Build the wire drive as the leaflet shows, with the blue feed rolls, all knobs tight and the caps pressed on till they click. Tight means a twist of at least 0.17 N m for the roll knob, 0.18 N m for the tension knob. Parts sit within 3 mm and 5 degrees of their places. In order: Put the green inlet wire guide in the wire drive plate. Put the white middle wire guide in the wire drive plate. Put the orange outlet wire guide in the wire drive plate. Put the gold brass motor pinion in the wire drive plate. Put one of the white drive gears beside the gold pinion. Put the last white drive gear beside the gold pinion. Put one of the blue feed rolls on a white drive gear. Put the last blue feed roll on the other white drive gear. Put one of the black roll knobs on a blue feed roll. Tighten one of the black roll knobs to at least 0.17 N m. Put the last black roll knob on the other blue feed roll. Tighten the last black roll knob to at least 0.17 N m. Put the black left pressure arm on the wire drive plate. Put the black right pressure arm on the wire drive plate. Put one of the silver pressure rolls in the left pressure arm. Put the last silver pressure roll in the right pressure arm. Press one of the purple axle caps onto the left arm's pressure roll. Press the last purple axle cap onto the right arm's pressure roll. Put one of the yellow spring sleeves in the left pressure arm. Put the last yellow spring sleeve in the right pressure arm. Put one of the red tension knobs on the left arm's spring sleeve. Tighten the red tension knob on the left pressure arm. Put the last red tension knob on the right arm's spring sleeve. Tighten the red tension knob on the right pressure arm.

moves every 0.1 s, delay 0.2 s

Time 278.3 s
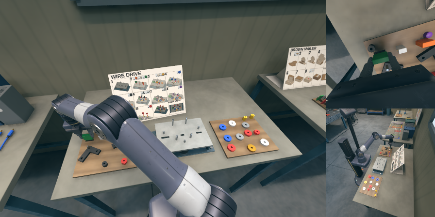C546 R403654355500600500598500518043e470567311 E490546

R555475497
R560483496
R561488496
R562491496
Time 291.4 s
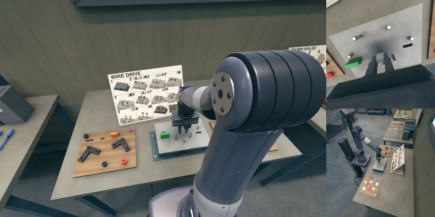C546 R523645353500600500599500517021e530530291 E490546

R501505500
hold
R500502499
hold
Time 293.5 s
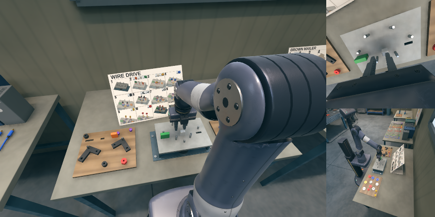C546 R515635354500600500599500516030e528529285 E490546

R439503505
R439507506
R439509506
R439509505
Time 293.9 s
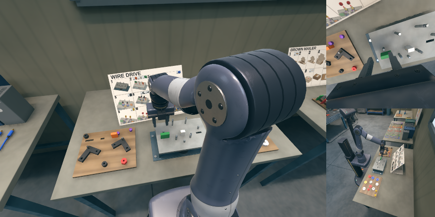C546 R490633356500600500599500517046e520531293 E490546

R440509505
R441509506
R442509506
R444510505
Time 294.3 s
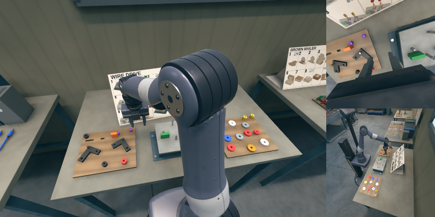C546 R464637358501600499599500517046e507537302 E490546

R449514504
R458519504
R472523503
R485524501
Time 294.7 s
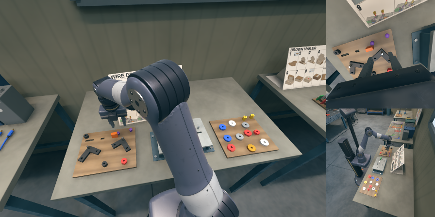C546 R440642361500600499599500517046e492546309 E490546

R494518500
R498510499
R501504499
hold
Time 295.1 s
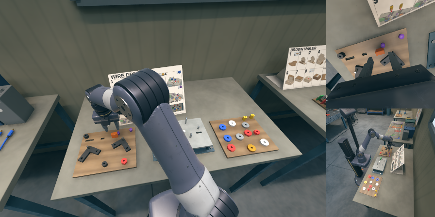C546 R434651361500600499599500517046e488550311 E490546

hold
hold
hold
hold
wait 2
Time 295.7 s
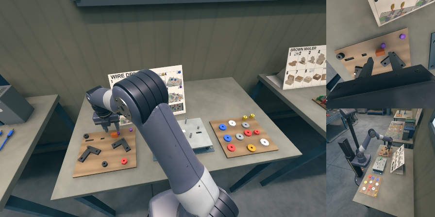C546 R434652361500600500599500517046e488550311 E490546

R501506499
R500513499
R500518499
R499518499
R500514499
R501508500
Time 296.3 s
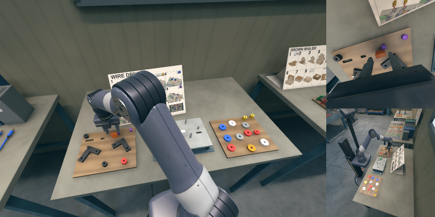C546 R434658361500600499599500517046e486553313 E490546

hold
R501500499
R500499499501500500460
R501499499500500500460
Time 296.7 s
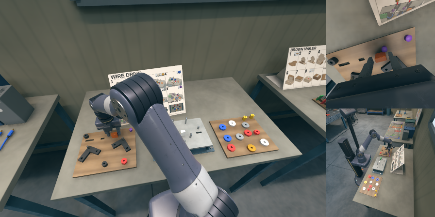C546 R434661361500600499599500517046e485554314 E490546

R501499500500500500460
hold
hold
hold
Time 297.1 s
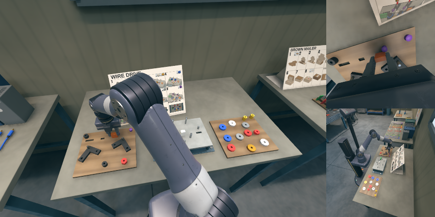C546 R433661361500600500599500517031e485554314 E490546

R501494499
R503487499
R508477499
R516471499
R531469499
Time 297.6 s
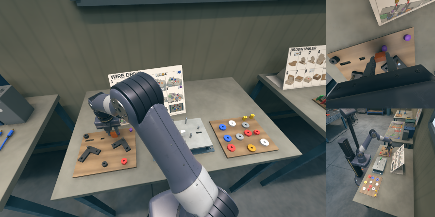C546 R434658361500600500599500517031e487552312 E490546

R545472498
R555478498
R561485497
R564487497
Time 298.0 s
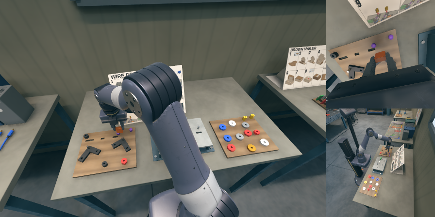C546 R449645360499600500599501517031e500541306 E490546

R563487497
R562487498
R562487498
R563487498
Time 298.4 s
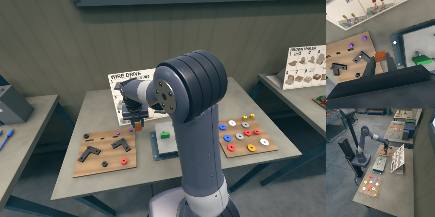C546 R475640359499600500599501517031e515534299 E490546

R563487498
R562488498
R562488498
R562489498
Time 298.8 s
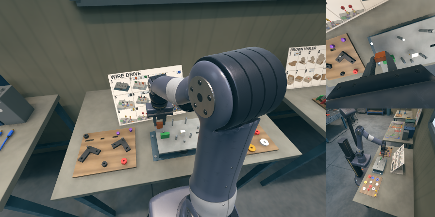C546 R502634358499600500599501517031e526530290 E490546

R562491498
R560497499
R556503500
R545513500
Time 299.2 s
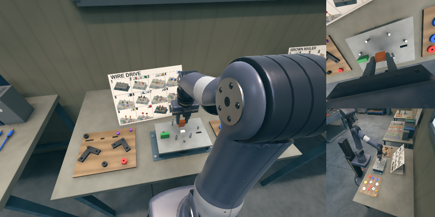C546 R528630358499600500599501517031e532529285 E490546

R531521499
R517522499
R508518500
R502511500
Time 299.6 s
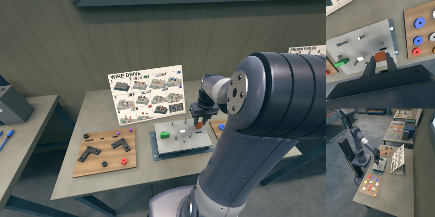C546 R545637357499600500599501516031e535530290 E490546

R500507500
hold
hold
hold
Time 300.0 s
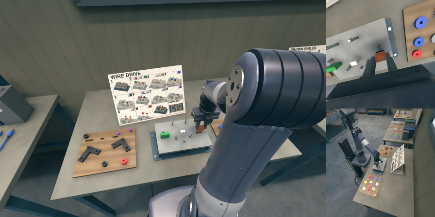C546 R546642357500600500599500517031e535530292 E490546

hold
R500500500
R499500500
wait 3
R500502499
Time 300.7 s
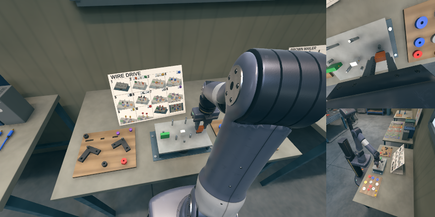C546 R545642357500600500599500517031e535530292 E490546

R500505499
R500507499
R500507499
R500506500
R500505500
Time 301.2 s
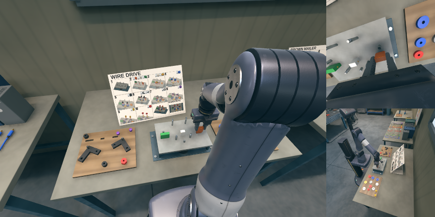C546 R545644357500600500599500517031e536531294 E490546

hold
hold
R500501499500500500515
R500501499500500500509
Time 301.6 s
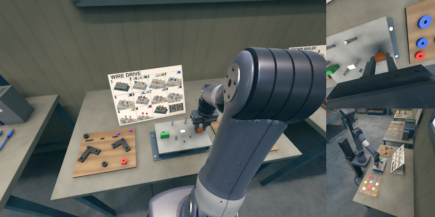C546 R545646357500600500599500517031e536531295 E490546

hold
hold
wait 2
R501494500
R503488500
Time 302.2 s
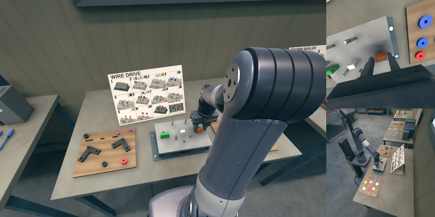C546 R545646357500600500599500517040e536531295 E490546

R510482498
R519480496
R534487492
R547496490500500500514
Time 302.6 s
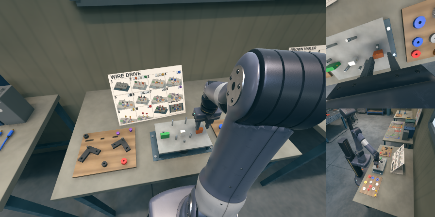C546 R550639356500600500599500517040e536530290 E490546

R555503489
R558508488499501500500
R559511488
R561513487500501499500
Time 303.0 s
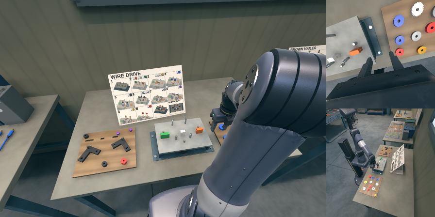C546 R572639352499600500599501516054e542530291 E490546

R561513487
R558513488
R552514488
R545516488
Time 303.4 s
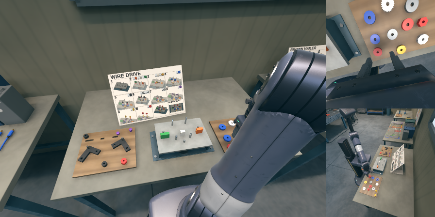C546 R597645346499600500599501515054e554534296 E490546

R533519491
R521520494
R510516497
R503510499
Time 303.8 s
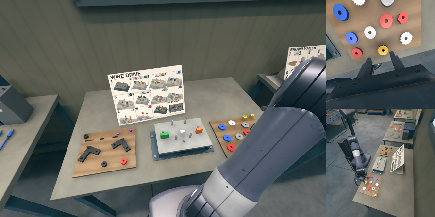C546 R612653342499600500599501515054e565539300 E490546

R499504500
R499501500
hold
hold
